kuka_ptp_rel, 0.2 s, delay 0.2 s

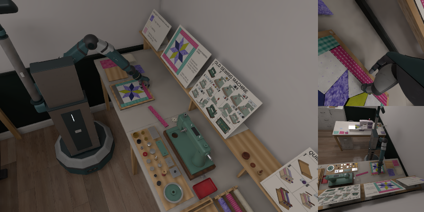R joints 102 44 98 0 -17, -69 -613 35, -18 0 -98, 2 -100 0, 20, tips 14 22 124, 15 72 125, 7 43 71. Torso joints 558. Base. Camera -1230 -117 1247, 58 -32 -75, -42 -91 7

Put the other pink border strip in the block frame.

PTP_REL {A1 0.08, A2 -0.29, A3 0.16, A4 0.14, A5 -0.06}
GRIP(21.6)
